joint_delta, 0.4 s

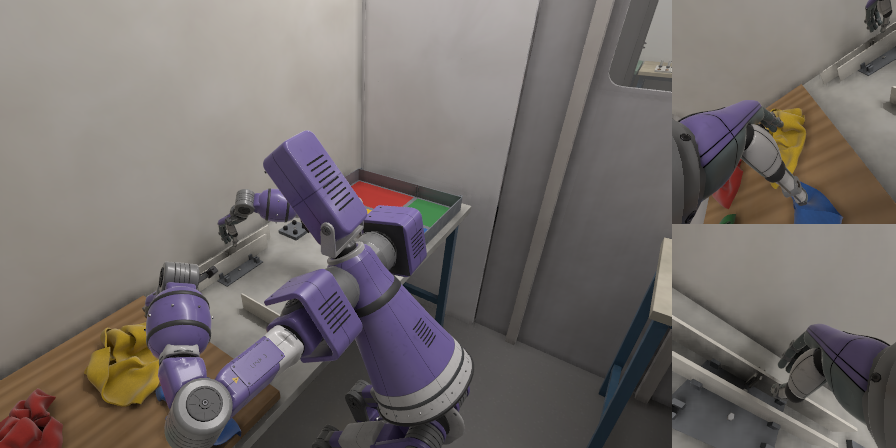R joints 110 24 -67 69 48 -74 44, 711 -123 893, 0 0 -100, 100 -4 0, 27, tips 15 25 124, 21 67 125, 4 68 125, -12 67 122. L joints 87 100 -28 134 89 -75 41, 398 329 1023, 0 0 -100, -100 0 0, 96, tips 15 12 123, 21 -106 124, 4 -106 125, -13 -107 122. Torso joints 328. Base. Camera -371 709 1760, 49 -69 -52, -82 -57 -2

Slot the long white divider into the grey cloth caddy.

R498501500500498503500496t500503500i500500500m500498500r500499500 B500500500
